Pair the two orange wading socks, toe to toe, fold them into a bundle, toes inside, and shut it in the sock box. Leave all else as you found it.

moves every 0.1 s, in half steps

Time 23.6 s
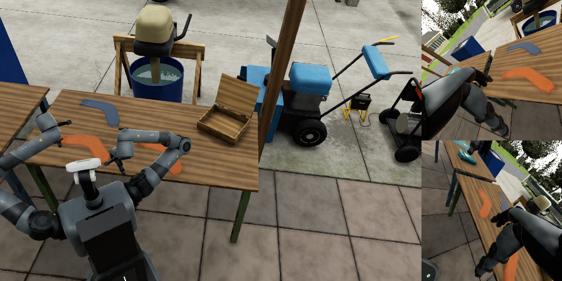C546 R413804492500600499450500586096t517487622i529606623m506607625r482607621e488796520 L335788520500600500551500414096t517513622i529394623m506393625r482393621e289776437

B536497421
B536497422
B535497425
L500500500 B533497429
B532497433
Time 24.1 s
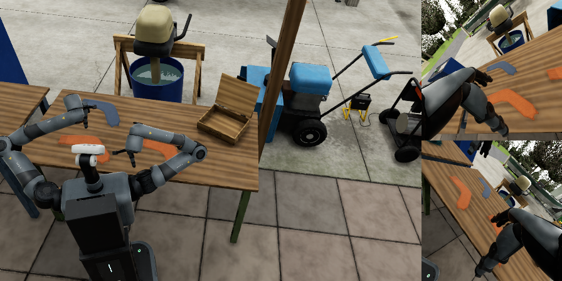C546 R428804505500600499477500597096t517487622i529606623m506607625r482607621e508796509 L361788555500600499524499403096t517513622i529394623m506393625r482393621e293776489

B530498437
B527498442
B525498446
B523498450
B521498457
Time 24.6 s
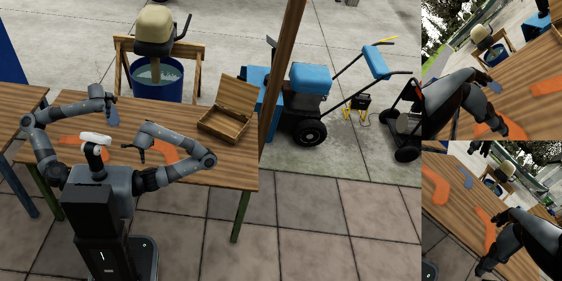C546 R441804512499600500500500600096t517487622i529606623m506607625r482607621e520796498 L387788575500600500501500400096t517513622i529394623m506393625r482393621e306776527

R498500500 L498500498 B518499463
B514499469
B511499474
B509499479
B506499486
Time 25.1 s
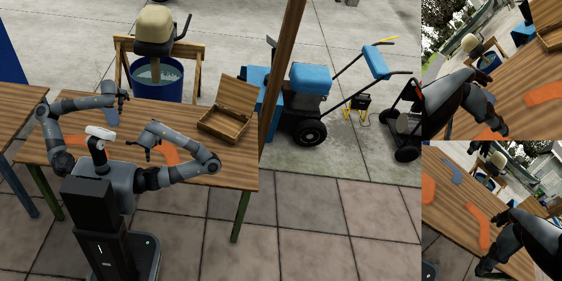C546 R448804514499600500511500599096t517487622i529606623m506607625r482607621e525796492 L402788583500600500490500401096t517513622i529394623m506393625r482393621e316776544

L498500500 B503499493
hold
hold
hold
hold
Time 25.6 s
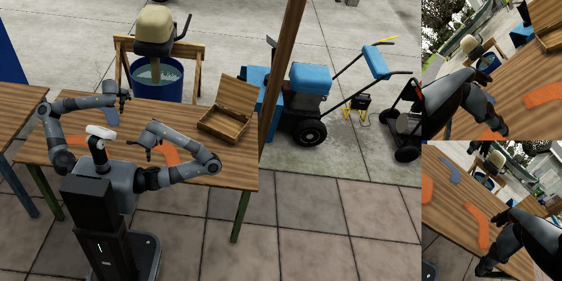C546 R449804515499600500512500599096t517487622i529606623m506607625r482607621e526796491 L403788584500600500489500401096t517513622i529394623m506393625r482393621e316776546

hold
hold
hold
R489502509500498500500e501480478 L482502502500504500500r500501500 B500500500
R476504519500496500500t500501500r500499500e502458451 L466506504500508500500t500499500
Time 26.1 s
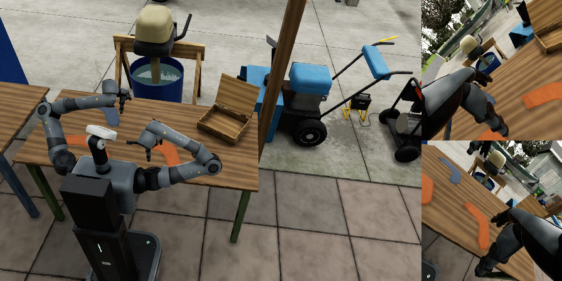C546 R448804515499600500512500599096t517487622i529606623m506607625r482607621e526794489 L402789584500600500487500401096t517513622i529394623m506393625r482393621e315776546

R466506522500494500500t500505501i500497501m500499500e496436428 L452508506500512500500t500495501i500503501m500501500r500501500
R464506522500494500500t500501501i500498501m500498500r500498500e485418391 L448510506500512500500t500499501i500502501m500502500r500502500
R468504522500494502500e463410357 L454508503500510500500r500501500
R472504519e444418368 L462510500500510500500
R472506521502496502500e442430414 L466508502500510500500
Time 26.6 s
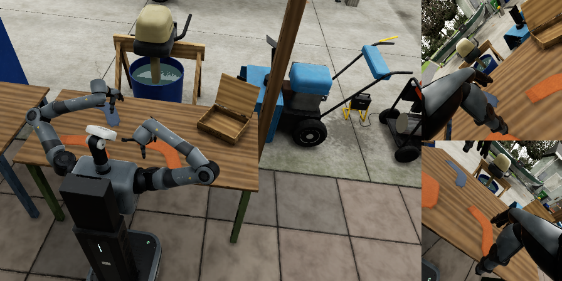C546 R440806521500600499507501600096t517489622i529603624m506605625r482605621e518772458 L390791586500600500477500403096t517511622i529397624m506395625r482395621e303781539

R465508526502494502500t500501501i500499500m500498500r500499500 L456514505500512500500t500499501i500501500m500502500r500501500
R454510536500492502500i500501500e434432473 L443520509500516500500i500499500
R444514541500490502500t500502501i500499500m500498500r500498500e434430504 L428524508500518500500t500498501i500501500m500502500r500502500
R436518542502488502500i500502499e437434527 L418526507500520500500i500498499
R434522540502488502500t500502501i500500499m500498500r500498500e441442543 L418528505500520500500t500496501r500503500
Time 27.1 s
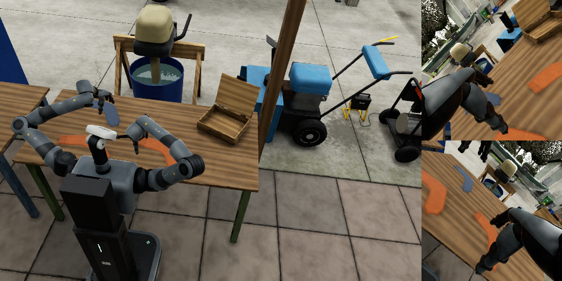C546 R427810531500600500499500600093t517491623i528599626m506603625r482603621e500753453 L373797587500600500462500408093t517509623i528401626m506397625r482397621e289784525

R438522535500490502500m500498500r500498500e448456552 L424530505498520500500t500493502i500499500m500501500
R443520533500490502500t500502501m500498500e465470566 L432530504498520500500t500498500i500499499m500504500r500503500
R455518525500492502500t500502501r500498500e488486574 L446524504500514500500t500495501i500499500m500502500
R468514518500494504500t500511502i500499500m500496500e504500568 L460518507500510500500t500501499i500497499
R474512515500496502500t500501500i500503498m500498500e510510567 L468516506500510500500t500498500i500499500m500501500
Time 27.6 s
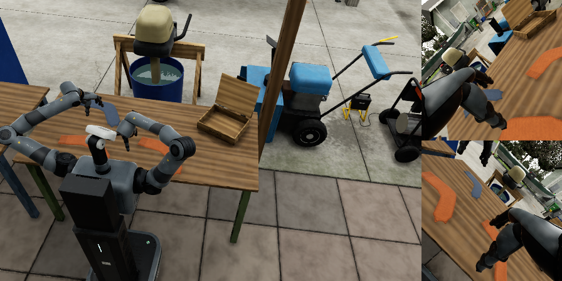C546 R413815539500600499490501600085t517496624i528595627m506600624r483600621e492746471 L356804589500600500448500415087t517503624i528400625m506400625r483401621e281783507

R475512513502496502500t500507501i500500499m500496500e511516573 L468516504500510500500t500492501i500505501m500504500
R473514511500494500500t500495499i501508498m500501500e518528586 L466516506500508500500t500502500i500502500m500501500
R475512511500494500500t500498499i500504498m500499500r500498500e523546596 L466516506500508500500t500503499i500502499m500501500r500502500
R485506510500498502500i500504498e527560592 L470518503500508500500t500501499i500497499m500501500
R497500506i500501498e521544558 L472516503500508500500t500501499m500501500
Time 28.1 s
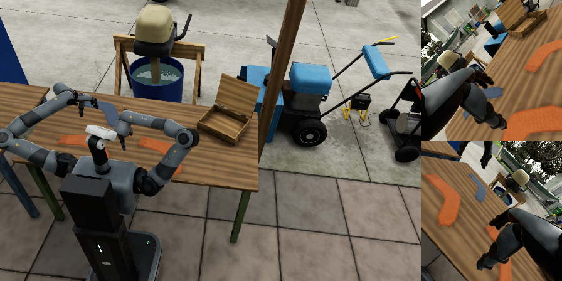C546 R407818542500600499486501599083t517496624i528595627m506598624r483598621e496755494 L347809590500600500440500420084t517503624i528403625m506402624r483402621e280782500

R500498502500500502500e510518519 L472516501500508500500i500500499
L472516499500508500500i500502500
Ri500502499 L470516499500508500500
L474516503500508500500
L488510503
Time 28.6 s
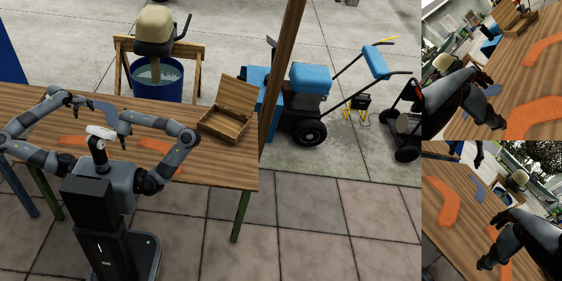C546 R407818542499600500487500599085t517496624i528598625m506597624r483598621e497758497 L339813591500600501434500425085t517504623i528403625m506402625r483402621e280780496

L498502500
hold
hold
L500500500
Lt500499500m500501500r500501500
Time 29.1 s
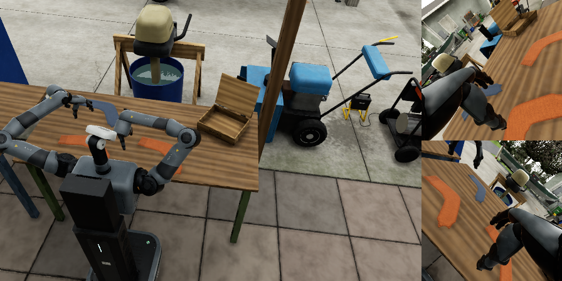C546 R407818542499600500487500599085t517496624i528598625m506597624r483598621e497758497 L339814591500600500434500425085t517504623i528403625m506402625r483402621e280780496

L490510501498504500500i500501500
L476522501498510500500t500498500i500500499m500501500r500501500
L462532502500514500500t500497500i500501500r500502500
L452540504500516500500t500498500m500501500r500501500
L446546506500518500500i500502500m500502500r500502500
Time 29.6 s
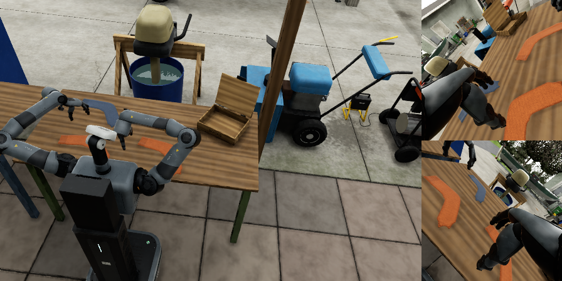C546 R407818542499600500486500599085t517496624i528598625m506597624r483598621e497758497 L330822592500600500425500433080t517500623i528404625m506404624r483404621e280780494

L442550507500520500500t500499500i500501500m500501500
L442554507500522502500t500498500r500503500
L442560505500526502500t500493500i500502500m500502500r500504500
L444562504500528500500t499498500i500504500m500503500
L444564504500528500500t500494500r500503500
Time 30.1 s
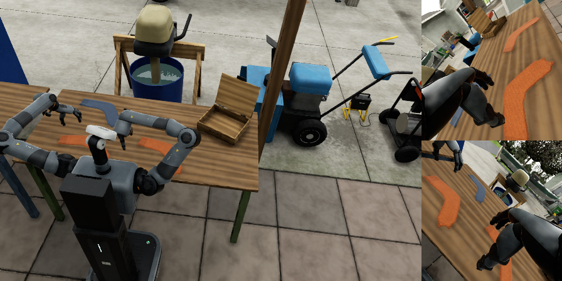C546 R407818542499600500486500599085t517496624i528598625m506597624r483598621e497758497 L314838593500600500412500453073t517496623i528408625m506407624r483409621e279782497

L448562504500528500500t499500500i500501500m500501500r500501500
L452562504500528502500t500498500i500501500m500501500r500503500
L458560503500528502500t500492500i500505500m500503500
L464558502500526500500t500499500i500503500r500503500
L472556501500524500500i500501500m500501500
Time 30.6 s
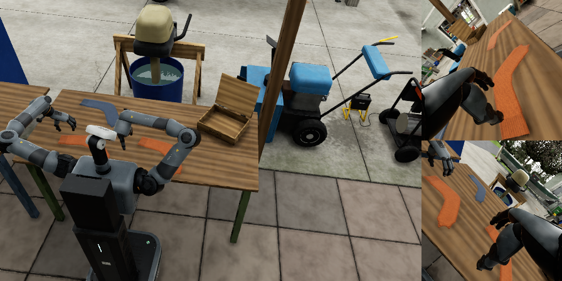C546 R407818542499600500486500599085t517496624i528598625m506597624r483598621e497758497 L302855594500600500403500477064t517491624i527411625m506410624r484412621e279790505

L478552503500524502500t500502500i500501500m500501500
L482546502500522502500t500499500i500501500r500502500
L486540500500518502500t500493500i500504500m500502500
L490534499500514502500t500499500m500503500
L494526499500512500500t500496500m500502500
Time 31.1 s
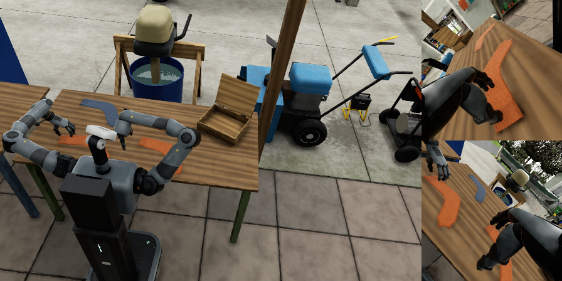C546 R407818542499600500487500599085t517496624i528598625m506597624r483598621e497758497 L298866594499600500400499495059t517489624i527415625m506412625r484414621e280797512

L496516498500508500500t500503500m500503500
hold
hold
hold
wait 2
R504500502
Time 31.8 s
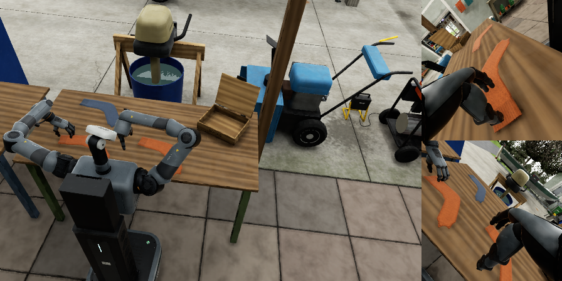C546 R407818542499600500487500599085t517496624i528598625m506597624r483598621e497758497 L298868594499600500400499498060t517491624i527415625m506414625r484414621e280798513

R513498505502504498500
R521494510504506498500
R530490513506508497500e509492477
R540488515507510495500e510490467
R548486519509514495500e514494464
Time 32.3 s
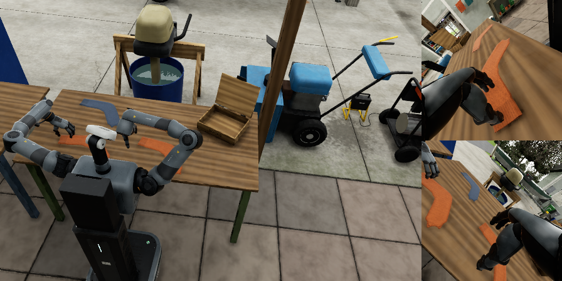C546 R414816545502600504493497600085t517496624i528598625m506597624r483598621e500757492 L298867594499600500400499498060t517492624i527415625m506414625r484414621e280798513

R557482520509516495500e517498460
R563478521509518495500e521500455
R569474518510518497500e523504453
R572472514508520499500e526508449
R574474510508520501500e528516448
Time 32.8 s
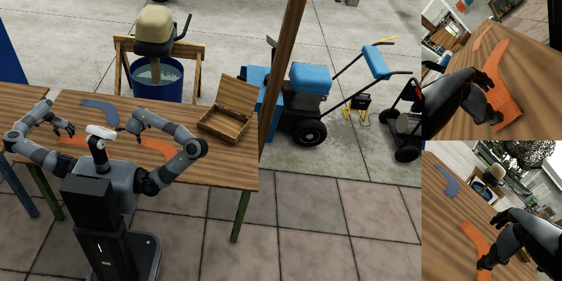C546 R432810551506599511510488599085t517496624i528598625m506597624r483598621e506758479 L297867594499600500400499498060t517492624i527415625m506414625r484414621e280798513

R571476506508520503500e533524452
R569476504507518507500e533530454
R564480501505516509500e534536460
R556488496503514510500e535544468
R545494493501510512500e536550478 Le502496504
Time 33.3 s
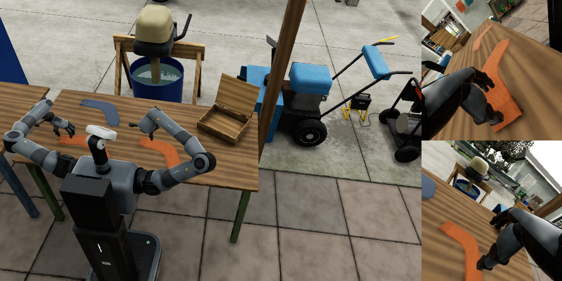C546 R450804551500599517527484595085t517496624i528598625m506597624r483598621e516768467 L298867594499600500400499498060t517492624i527415625m506414625r484414621e280798513

R534498494500504514500e535554488
R521504493498500514500
R507510493498496514500 L500502500
R493514493496492515500e525554521
R479516492493488513500e520552536
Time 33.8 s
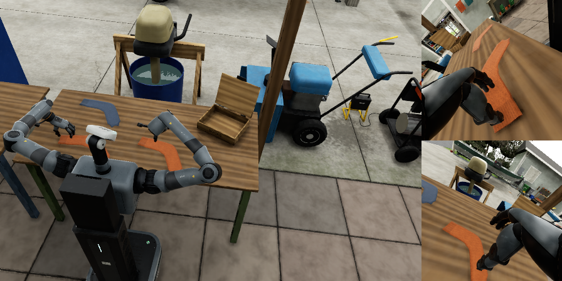C546 R454806549486598515528489596085t517496624i528598625m506597624r483598621e525783468 L298867594499600501400499498060t517492624i527415625m506414625r484414621e280797513

R467518492493482511500e516550549
R461520492493480507500e510542551
R456518489493480505500e504532554
R450516486494478503500e501526556
R450516484494476499500e497520559 L500498500
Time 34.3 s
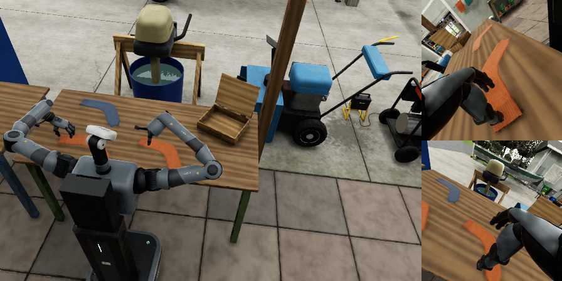C546 R442811546478597505509497600085t517496624i528598625m506597624r483598621e527794482 L298867594499600501400499498060t517492624i527415625m506414625r484414621e280797513

R452516481494476497500
R454516481496478496500
R459514481496480496500
R466512482495482495500e488498540
R470512483497484494500e488492532
